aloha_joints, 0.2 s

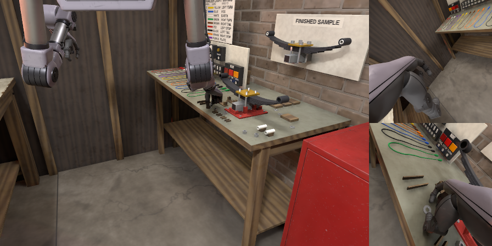R joints 2 7 69 -22 -43 50, 464 -384 863, 0 0 -100, 81 -59 0, 13, tips 16 26 108, 23 66 110, 5 43 74, -11 40 66, -27 38 60. L joints 1 10 129 8 -92 6, 441 299 1143, 0 0 -100, -100 1 0, 38, tips 15 -10 115, 24 -82 117, 5 -43 74, -11 -40 66, -27 -38 59. Torso joints 758. Base. Camera -801 -149 1353, 91 -6 -41, -7 -100 -1
[0.013, 0.175, 2.256, 0.144, -1.614, 0.105, 0.39, 0.015, -0.010, 0.115, 0.024, -0.082, 0.117, 0.005, -0.043, 0.074, -0.011, -0.040, 0.066, -0.027, -0.038, 0.059, 0.035, 0.118, 1.198, -0.383, -0.746, 0.873, 0.14, 0.016, 0.026, 0.108, 0.023, 0.066, 0.110, 0.005, 0.043, 0.074, -0.011, 0.040, 0.066, -0.027, 0.038, 0.060, 0.758, 0.000, 0.000, 0.000]

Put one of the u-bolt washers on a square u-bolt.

[0.014, 0.175, 2.256, 0.144, -1.614, 0.105, 0.39, 0.016, -0.010, 0.115, 0.024, -0.082, 0.117, 0.005, -0.043, 0.074, -0.011, -0.040, 0.066, -0.027, -0.038, 0.059, 0.040, 0.119, 1.185, -0.385, -0.738, 0.877, 0.14, 0.016, 0.026, 0.108, 0.023, 0.066, 0.110, 0.005, 0.043, 0.074, -0.011, 0.040, 0.067, -0.027, 0.038, 0.059, 0.758, 0.000, 0.000, 0.000]
